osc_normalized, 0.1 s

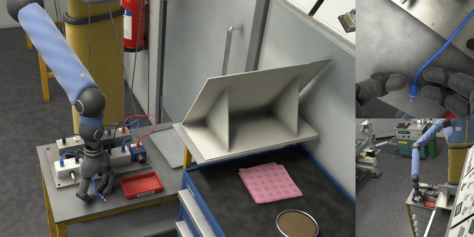R 920 -571 3, 7 1 -100, -27 96 0, 22, tips 0 -23 158, 15 21 160, -15 21 160. Base. Camera 1937 -1088 1116, -63 52 -57, 60 80 6

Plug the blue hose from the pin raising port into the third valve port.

[0.000, 0.000, 0.000, 0.000, 0.000, 0.000, 0.84, 0.000, 0.013, 0.000, 0.000, -0.008, -0.001, 0.000, -0.006, 0.000, 0.000, 0.000, 0.000]
